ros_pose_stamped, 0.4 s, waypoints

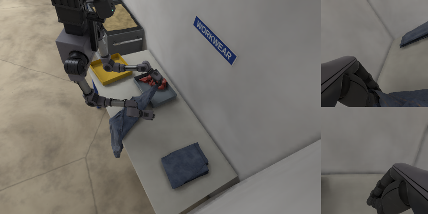R 581 -178 984, 31 44 -84, 95 -7 31, 0, tips 11 48 121, 20 43 122, 5 52 126, -11 51 122, -29 52 109. L 602 140 1005, 31 -12 -94, -87 36 -33, 0, tips 11 -42 123, 21 -49 125, 5 -52 127, -11 -47 122, -28 -48 109. Base. Camera 522 -1104 2415, 7 58 -81, 98 9 16
right_pose: {position: {x: 0.5809, y: -0.1778, z: 0.9844}, orientation: {x: -0.676, y: -0.681, z: -0.278, w: 0.049}}
right_gripper: {position: 0.0000}
right_thumb: {thumb_x: 0.0115, thumb_y: 0.0483, thumb_z: 0.1208}
right_index: {index_x: 0.0201, index_y: 0.0433, index_z: 0.1223}
right_middle: {middle_x: 0.0050, middle_y: 0.0515, middle_z: 0.1259}
right_ring: {ring_x: -0.0111, ring_y: 0.0512, ring_z: 0.1220}
right_little: {little_x: -0.0291, little_y: 0.0522, little_z: 0.1092}
left_pose: {position: {x: 0.6024, y: 0.1403, z: 1.0052}, orientation: {x: -0.550, y: 0.818, z: -0.140, w: 0.095}}
left_gripper: {position: 0.0000}
left_thumb: {thumb_x: 0.0107, thumb_y: -0.0418, thumb_z: 0.1231}
left_index: {index_x: 0.0205, index_y: -0.0487, index_z: 0.1251}
left_middle: {middle_x: 0.0050, middle_y: -0.0515, middle_z: 0.1268}
left_ring: {ring_x: -0.0108, ring_y: -0.0473, ring_z: 0.1221}
left_little: {little_x: -0.0283, little_y: -0.0482, little_z: 0.1088}
base: {forward: 0.0000, left: 0.0000, turn_left: 0.000}

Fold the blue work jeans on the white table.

right_pose: {position: {x: 0.5826, y: -0.1793, z: 0.9852}, orientation: {x: -0.675, y: -0.681, z: -0.279, w: 0.047}}
right_thumb: {thumb_x: 0.0187, thumb_y: 0.0722, thumb_z: 0.1073}
right_index: {index_x: 0.0191, index_y: 0.0328, index_z: 0.1164}
right_middle: {middle_x: 0.0050, middle_y: 0.0409, middle_z: 0.1201}
right_ring: {ring_x: -0.0108, ring_y: 0.0513, ring_z: 0.1220}
right_little: {little_x: -0.0293, little_y: 0.0522, little_z: 0.1092}
left_pose: {position: {x: 0.6048, y: 0.1390, z: 1.0068}, orientation: {x: -0.549, y: 0.817, z: -0.143, w: 0.101}}
left_thumb: {thumb_x: 0.0201, thumb_y: -0.0749, thumb_z: 0.1051}
left_index: {index_x: 0.0186, index_y: -0.0280, index_z: 0.1145}
left_middle: {middle_x: 0.0050, middle_y: -0.0388, middle_z: 0.1196}
left_ring: {ring_x: -0.0113, ring_y: -0.0478, ring_z: 0.1218}
left_little: {little_x: -0.0287, little_y: -0.0489, little_z: 0.1097}
base: {forward: 0.0851, left: -0.0584, turn_left: 0.023}
